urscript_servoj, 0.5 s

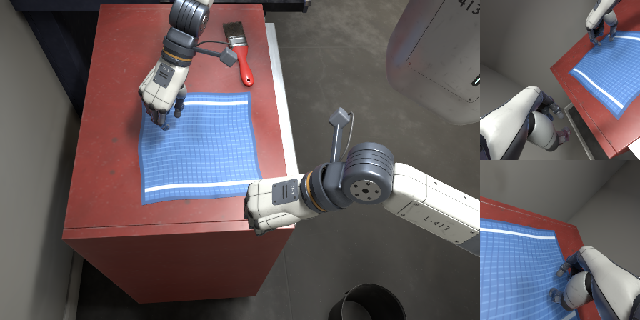R joints 6 91 -35 104 74 -26 14, 403 -388 52, 0 -1 -100, 99 15 0, 13, tips 15 26 124, 16 65 125, 6 44 74, -10 40 66, -21 39 59. L joints 69 16 -75 93 56 -65 23, 459 -88 125, 0 1 -100, -62 78 0, 9, tips 15 -28 123, 16 -59 123, 6 -43 73, -10 -40 65, -21 -39 58. Torso joints 745. Camera 684 1 721, -40 -28 -87, -66 75 6
servoj([0.1013, 1.5962, -0.6043, 1.8132, 1.2916, -0.4457, 0.2428]) # right
rq_move(220) # right
set_thumb([0.015, 0.026, 0.124]) # right
set_index([0.016, 0.065, 0.125]) # right
set_middle([0.006, 0.044, 0.074]) # right
set_ring([-0.010, 0.040, 0.066]) # right
set_little([-0.021, 0.039, 0.059]) # right
servoj([1.2023, 0.2829, -1.3070, 1.6188, 0.9816, -1.1362, 0.3951]) # left
rq_move(232) # left
set_thumb([0.015, -0.028, 0.123]) # left
set_index([0.016, -0.059, 0.123]) # left
set_middle([0.006, -0.043, 0.073]) # left
set_ring([-0.010, -0.040, 0.065]) # left
set_little([-0.021, -0.039, 0.058]) # left
set_torso([0.745])

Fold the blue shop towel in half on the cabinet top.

servoj([0.3203, 1.2711, -0.5336, 1.6232, 1.3751, -0.7424, -0.2360]) # right
set_thumb([0.014, 0.027, 0.124]) # right
set_index([0.015, 0.066, 0.125]) # right
servoj([1.1715, 0.2425, -1.3266, 1.5507, 1.2061, -1.0517, -0.0512]) # left
rq_move(221) # left
set_thumb([0.015, -0.027, 0.124]) # left
set_index([0.015, -0.067, 0.125]) # left
set_ring([-0.010, -0.040, 0.066]) # left
set_little([-0.021, -0.040, 0.059]) # left
